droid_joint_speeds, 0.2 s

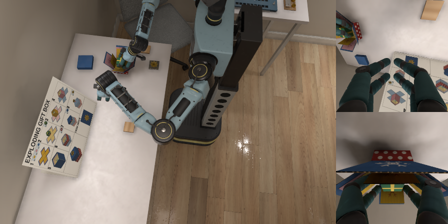R joints 74 19 -104 99 38 -72 2, 502 -10 868, 54 2 -84, -4 100 0, 48, tips 18 -32 131, 19 32 131, -19 32 131, -19 -32 131. L joints 73 68 -69 109 83 -76 -44, 514 269 1022, 30 -19 -94, -7 97 -22, 6, tips 19 11 131, 19 -11 131, -19 -12 131, -19 11 131. Torso joints 738. Base. Camera 165 760 2118, 3 -37 -93, -99 -13 2

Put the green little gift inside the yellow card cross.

[0.07, 0.04, 0.06, 0.12, 0.07, -0.10, -0.01, 0.57, 0.000, 0.000, 0.000, 0.000, 0.000, 0.000, 0.000, 0.000, 0.000, 0.000, 0.000, 0.000, 0.00, 0.00, 0.00, 0.00, 0.00, 0.00, 0.00, 0.95, 0.000, 0.000, 0.000, 0.000, 0.000, 0.000, 0.000, 0.000, 0.000, 0.000, 0.000, 0.000, 0.000, 0.000, 0.000, 0.00]
